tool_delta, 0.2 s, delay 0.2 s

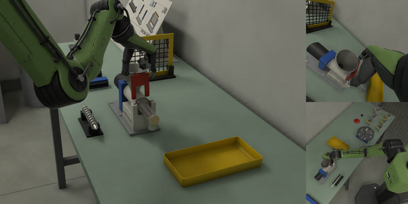R -32 443 1065, 1 100 -7, 87 3 50, 48, tips 15 3 124, 15 90 126, 6 43 73, -10 41 64. Camera 615, 1 45 90, 100 -1 0

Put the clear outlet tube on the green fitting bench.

R463497513495499507501t500500500i500501500m500500502r500500502
